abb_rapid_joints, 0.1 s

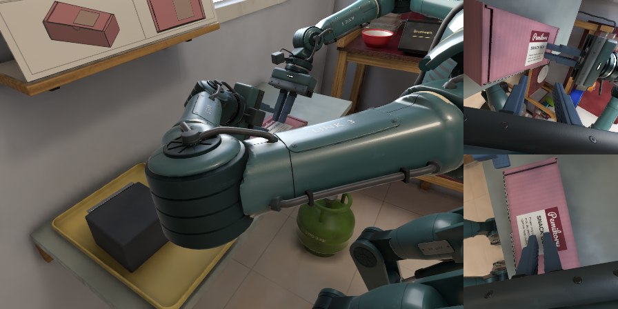R joints 96 32 -110 99 -69 44 -35, 454 -9 81, -1 54 -84, 100 2 0, 9. L joints 81 59 -95 107 -42 46 -159, 425 97 129, -4 -85 -52, 3 -52 85, 37. Torso joints 329. Base. Camera 68 621 475, 54 -61 -58, -76 -65 -2
T_ROB_R: MoveAbsJ [95.6,31.5,-109.6,99.1,-68.9,44.4,-34.9], vmax, fine, tool0;
T_ROB_R: g_MoveTo 9.4;
T_ROB_L: MoveAbsJ [80.8,58.7,-94.5,106.7,-42.3,45.6,-159.3], vmax, fine, tool0;
T_ROB_L: g_MoveTo 37.5;
Set_torso [329.1];
Set_base [0.0,0.0,0.0];

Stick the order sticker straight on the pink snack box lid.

T_ROB_R: MoveAbsJ [95.5,29.4,-109.6,98.2,-69.3,43.9,-33.4], vmax, fine, tool0;
T_ROB_R: g_MoveTo 28.4;
T_ROB_L: MoveAbsJ [82.6,61.8,-94.8,107.6,-40.6,47.9,-160.3], vmax, fine, tool0;
T_ROB_L: g_MoveTo 56.5;
Set_torso [330.6];
